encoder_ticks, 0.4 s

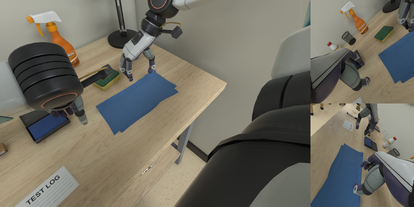R joints -48 106 31 105 128 -48 -61, 428 -329 89, -5 -4 -100, 36 93 -6, 57, tips 15 12 122, 21 84 123, 4 84 123, -12 84 119, -27 85 105. L joints 84 12 -91 117 48 -98 101, 411 -95 104, -6 0 -100, -100 3 6, 40, tips 15 -20 122, 21 -75 123, 4 -75 123, -13 -76 120, -28 -77 107. Torso joints 454. Camera 93 -55 457, 44 -45 -78, -72 -69 0
1506,3258,2397,3244,3508,1499,1350,57,15,12,122,21,84,123,4,84,123,-12,84,119,-27,85,105,3000,2184,1012,3377,2598,933,3192,40,15,-20,122,21,-75,123,4,-75,123,-13,-76,120,-28,-77,107,454

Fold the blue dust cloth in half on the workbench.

1432,3282,2447,3237,3582,1454,1153,57,15,11,122,21,84,123,4,84,123,-12,85,119,-27,85,105,3001,2223,987,3467,2563,905,3240,40,15,-21,122,21,-75,122,4,-74,123,-13,-75,120,-27,-76,107,454
